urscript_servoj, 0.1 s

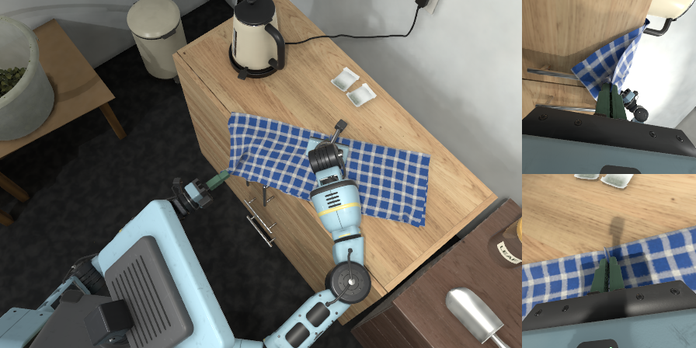R joints -47 133 93 67 69 -62 -147, 777 -420 529, 64 -10 -76, -15 -99 0, 4. L joints 76 4 -49 80 16 -4 -75, 674 -116 447, 67 -73 14, -9 10 99, 2. Torso joints 204. Camera 121 -319 1767, 39 7 -92, 12 -99 -2
servoj([-0.8206, 2.3147, 1.6304, 1.1776, 1.2081, -1.0811, -2.5667]) # right
rq_move(245) # right
servoj([1.3348, 0.0735, -0.8596, 1.3957, 0.2769, -0.0766, -1.3131]) # left
rq_move(251) # left
set_torso([0.204])

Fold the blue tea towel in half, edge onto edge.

servoj([-0.8269, 2.3197, 1.6277, 1.1690, 1.2126, -1.0805, -2.5710]) # right
rq_move(241) # right
servoj([1.3360, 0.0731, -0.8601, 1.3932, 0.2775, -0.0755, -1.3127]) # left
rq_move(253) # left
